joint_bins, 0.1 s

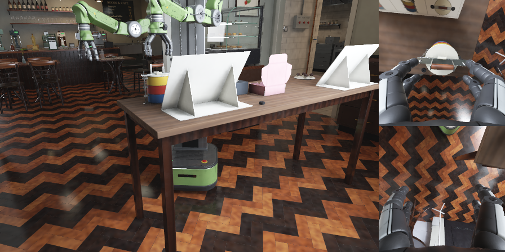R joints 46 4 58 53 115 154 21, 409 -535 1052, 0 0 -100, 67 74 0, 126, tips 18 -74 147, 18 74 147, -18 74 147, -18 -74 147. L joints -33 19 64 24 130 135 -68, 525 -98 1079, 0 -1 -100, 62 -78 1, 93, tips 18 55 146, 18 -54 147, -18 -55 147, -18 55 147. Torso joints 836. Base. Camera 1823 183 1160, -93 -9 -34, -9 100 -2

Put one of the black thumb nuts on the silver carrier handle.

128 128 128 128 128 128 128 255 128 128 128 128 128 128 128 128 128 128 128 128 135 130 134 124 123 136 126 181 128 128 128 128 128 128 128 128 128 128 128 128 128 128 128 128
